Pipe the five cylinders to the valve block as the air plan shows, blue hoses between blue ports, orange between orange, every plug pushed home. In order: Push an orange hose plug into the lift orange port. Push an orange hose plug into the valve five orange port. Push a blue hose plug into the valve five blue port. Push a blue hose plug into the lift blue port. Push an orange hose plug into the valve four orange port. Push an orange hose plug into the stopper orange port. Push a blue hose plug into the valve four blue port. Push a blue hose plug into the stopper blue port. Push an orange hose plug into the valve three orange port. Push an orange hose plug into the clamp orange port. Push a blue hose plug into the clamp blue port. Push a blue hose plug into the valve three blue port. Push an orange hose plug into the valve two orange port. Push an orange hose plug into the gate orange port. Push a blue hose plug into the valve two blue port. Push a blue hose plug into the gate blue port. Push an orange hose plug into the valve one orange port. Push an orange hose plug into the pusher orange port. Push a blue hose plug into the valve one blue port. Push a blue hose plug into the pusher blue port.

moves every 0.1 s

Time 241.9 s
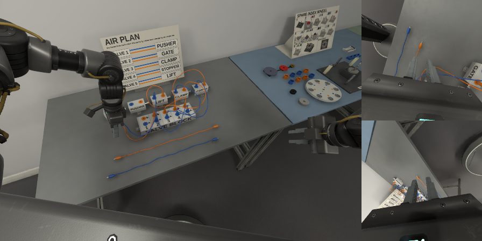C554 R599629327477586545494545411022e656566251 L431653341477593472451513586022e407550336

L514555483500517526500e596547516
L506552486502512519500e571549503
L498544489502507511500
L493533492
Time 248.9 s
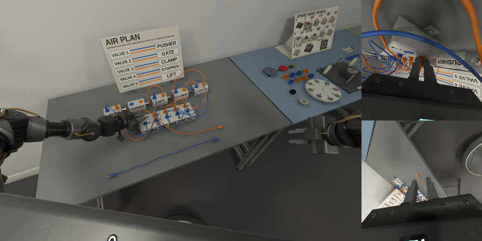C554 R599628327477586545494545411022e656566252 L450675385551556565422499562011e380592311

hold
hold
hold
hold
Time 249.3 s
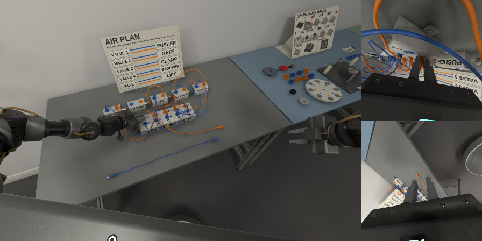C554 R599628327477586545494545411022e657566252 L450675385551557564422500563011e380592311

L500500500499500500500
L500499500
hold
hold
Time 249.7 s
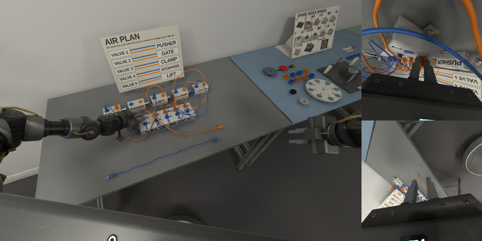C554 R599628327477586545494545411022e657566251 L450675384551558564422500563011e379591310

hold
hold
L500499500500500500514
L500499500500500500511
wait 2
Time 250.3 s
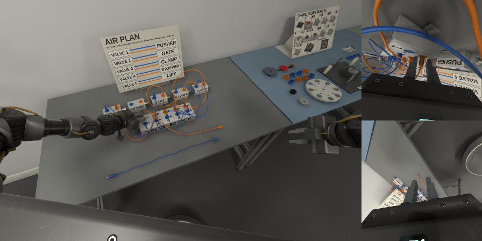C554 R599628327477586545494545411022e657566251 L450675384551558564422500563022e379591310

L497497496
L492491490
L486480481
L482467472
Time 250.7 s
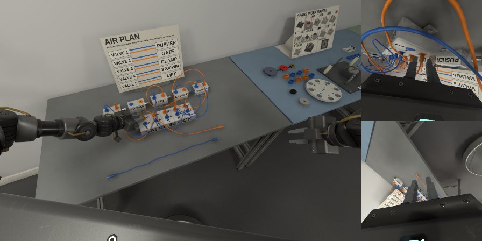C554 R599628327477586545494545411022e656566251 L447671380551558564422500563022e375588307

L488460470504505505500
L504459476512514514500e480472492
L522464485518523522500
L533469492521527525500
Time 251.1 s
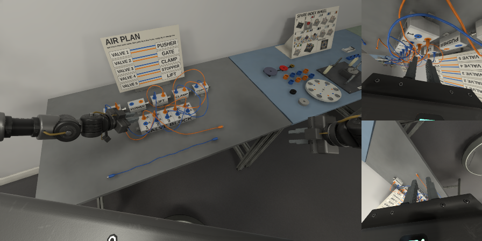C554 R599628327477586545494545411022e657566252 L448656371552558563435479573022e366577304

L540474497522528526500
L542477499523528526500
L544478500523528525500e522490526
L546478500523528525500e527488529
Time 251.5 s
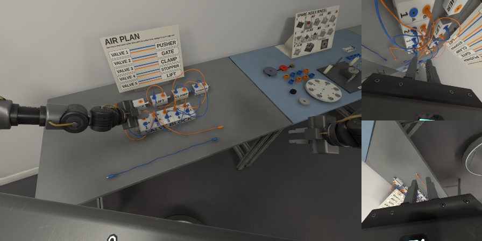C554 R599628327477586545494545411022e657566251 L463646370555557560479439577022e372574312

L548480502523527524500e530487530
L550481503523527524500e534488530
L551482503523528523500e537485530
L551483503523528523500e541482530
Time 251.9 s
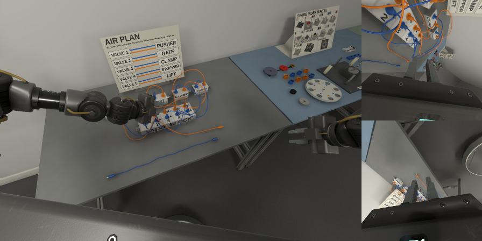C554 R599628327477586545494545411022e656566251 L483638371559557557529419552022e385568323

L550484503522528522500
L552485504523529521500
L552486504523530520500
L552488504523530520500e549479520
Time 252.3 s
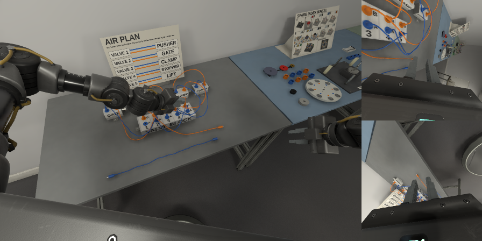C554 R599628327477586545494545411022e657566252 L503633373563558551565424507022e402561334

R500500500 L551489504524530519500e550479517
L552490504525531517500e550479514
L550493503524531516500
L550494503525531515500
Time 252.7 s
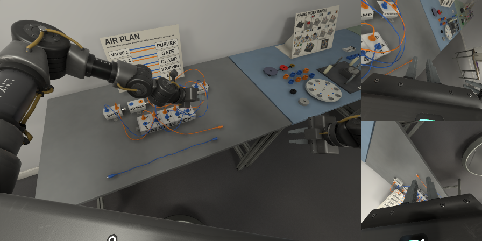C554 R599628327477586545494545411022e656566252 L524628375569559542572448455022e422553340

L549498503526532514500
Re500500499 L547501503526533512500e542502502
Re500501499 L542502503525531510500e536507500
L535504502523527508500e529515499
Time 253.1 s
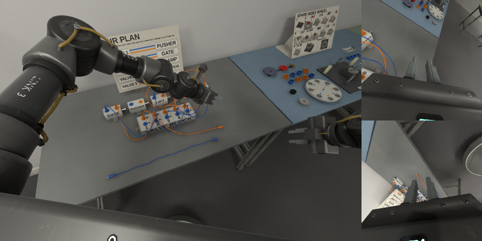C554 R599628327477586545494545411022e656566251 L541629376574559533553479418022e440553341

L527506501517520505500
L520507501509511502500
L513505501504504500500
L505504500501501500500
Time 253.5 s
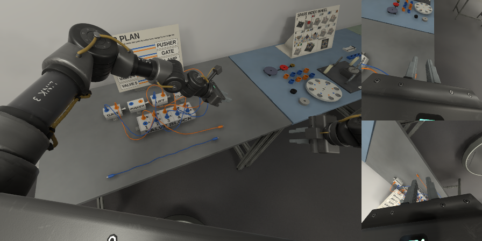C554 R599628327477586545494545411022e656566251 L552630376578557526532500405022e448557340

hold
hold
hold
L500500500
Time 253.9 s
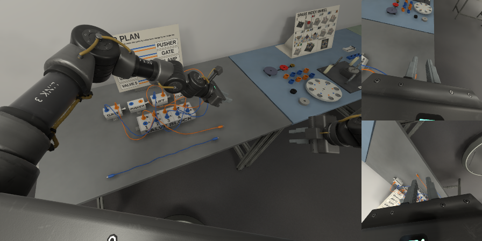C554 R599628327477586545494545411022e657566251 L552631376578557526532500405022e448557340

R500505500 L500504500
R500513500e500508500 L500512500e500512500
R500521500e500517500 L500522500e500521500
R500527500e500525499 L500529500e500528500
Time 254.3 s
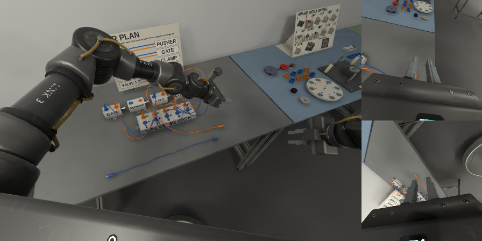C554 R599629327477586545494545411022e656566252 L552632377578557526532500405022e448558340

R500527500e500526499 L500528500e500527500
R500526500e500525500 L500525500e500525500
R500524500e500524500 L500523500e500524500
R499522499e500523500 L500521500e500522500
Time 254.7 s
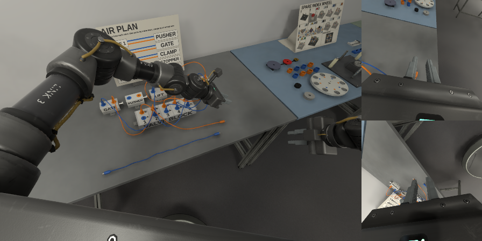C554 R599630327477586545494545411022e656566251 L552633376578557526532500405022e448559340

R499515499e500519500 L500515500e499517500
Re500510501 Le499508501
L499501500
R500499500
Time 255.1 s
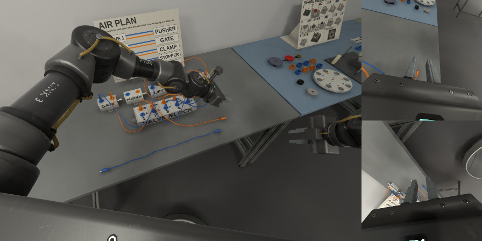C554 R599628327477586545494545411022e656565251 L552631377578557526532500405022e448557340

L499500499
hold
L500500500
L498491499
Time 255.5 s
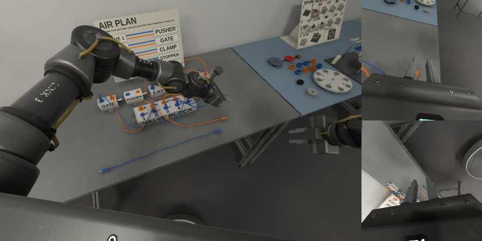C554 R599628327477586545494545411022e656566251 L552631376578557526532500405022e448557340

L494478497
L482483494500501500500
L468504488500502499500
L468535489500502500500
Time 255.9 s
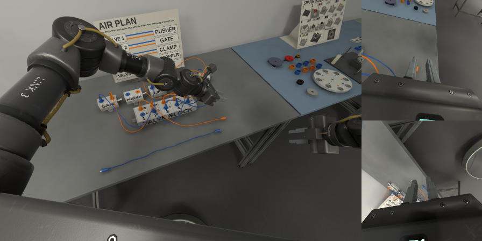C554 R599628327477586545494545411022e656566252 L543628373578557525530500405022e440553341

L480558493e486548496
L497566499
L507562501
L512546502
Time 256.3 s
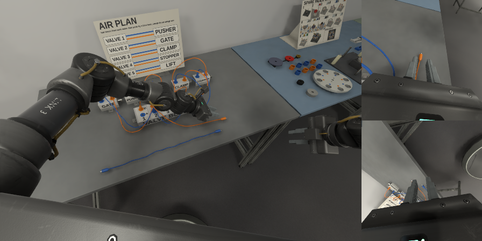C554 R599629327477586545494545411022e657566251 L543653373578557524530500404022e440573338

L511530502
L507515502500500500500
L503506501
hold
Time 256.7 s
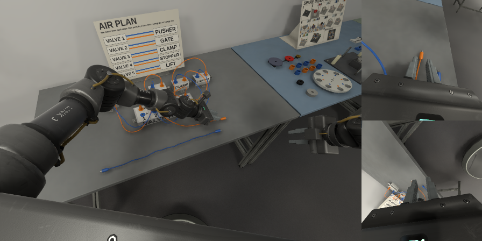C554 R599628327477586545494545411022e657566251 L545659374578557524529500404022e445580336

hold
hold
hold
L508501502
L516503505
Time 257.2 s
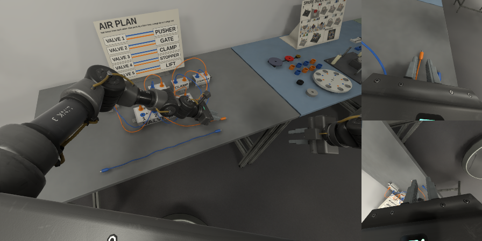C554 R599628327477586545494545411022e657566251 L546659374578557524529500404022e446580336

L522507505
L520511506
L514514504
L507514503
